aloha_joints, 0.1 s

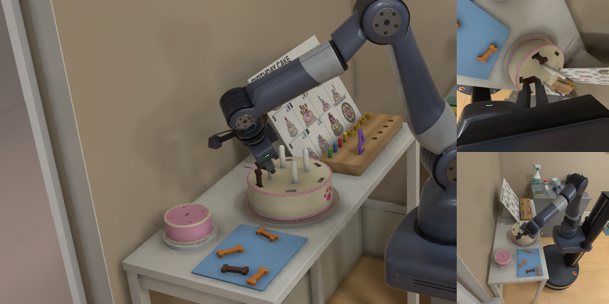R joints -34 29 84 -30 85 -8, 448 127 1009, 8 -56 -83, 74 -52 42, 12. Torso joints 465. Base. Camera -323 1450 1740, 50 -76 -41, -85 -51 -11
[-0.594, 0.503, 1.467, -0.529, 1.475, -0.136, 0.11, 0.465, 0.000, 0.000, 0.000]

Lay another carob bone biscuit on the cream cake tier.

[-0.509, 0.349, 1.573, -0.440, 1.391, -0.032, 0.11, 0.465, 0.000, 0.000, 0.000]
